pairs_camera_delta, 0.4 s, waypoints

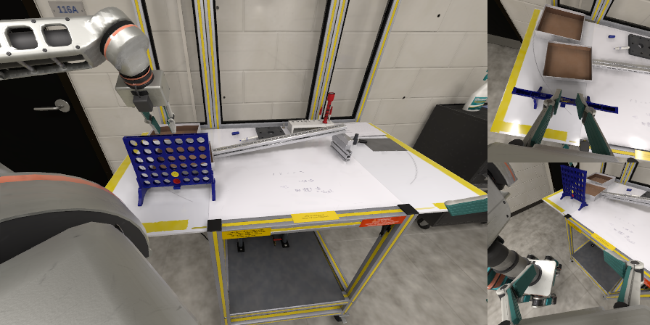R 311 123 274, -65 35 67, 43 -56 71, 144. L -242 -107 595, -5 45 89, 99 -6 8, 35. Camera 1410, 0 -84 -55

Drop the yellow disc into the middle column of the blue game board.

R: position x=+0 y=+0 z=+0 | L: position x=+3 y=-23 z=-24 rotation rx=+0.5 ry=+0.0 rz=+0.0 grip=+10
